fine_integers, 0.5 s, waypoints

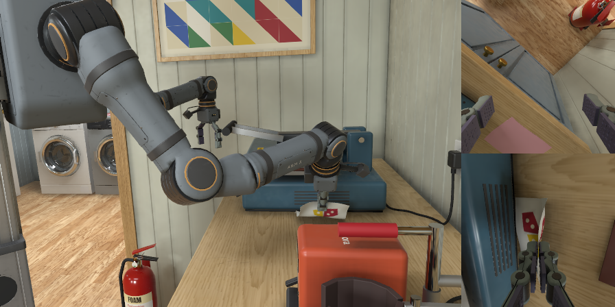R 601 -271 57, 40 39 -83, -59 -59 -56, 1. L 640 307 130, 0 0 -100, 0 100 0, 106. Camera -133 -893 400, 57 79 -21, 80 -59 -5
60143,-27079,5726,-23818,9894,-3032,143,64029,30720,12976,1,-31386,-5,10600

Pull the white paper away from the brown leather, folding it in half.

58477,-28800,4607,-21933,9118,-3814,0,64024,30677,12990,3,-31405,-20,10600
